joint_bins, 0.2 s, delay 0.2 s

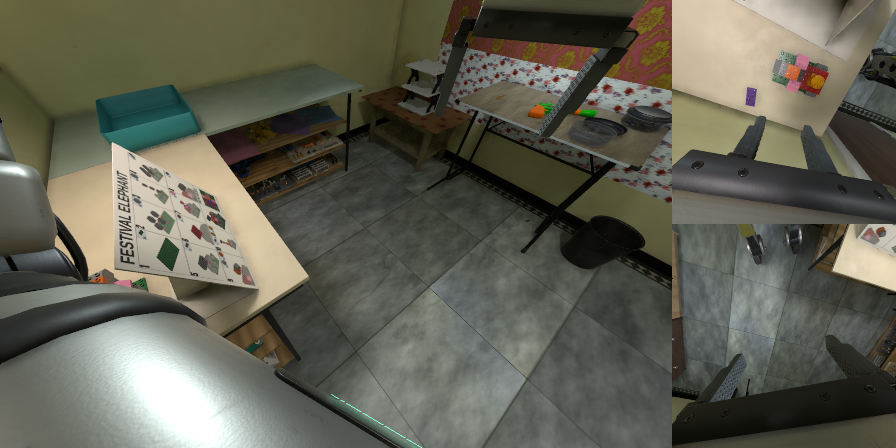R joints 104 11 -71 76 -81 114 -110, 444 -23 1219, 0 0 -100, 0 100 0, 110. L joints -44 138 -98 99 58 63 -156, 18 630 1046, 0 -1 -100, -36 -93 1, 50. Torso joints 474. Base. Head 25 50. Camera 110 32 1342, 58 27 -77, 42 -91 0

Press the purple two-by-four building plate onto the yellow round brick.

129 128 128 127 128 129 128 255 131 103 144 101 118 114 142 116 126 128 128 128 128 128
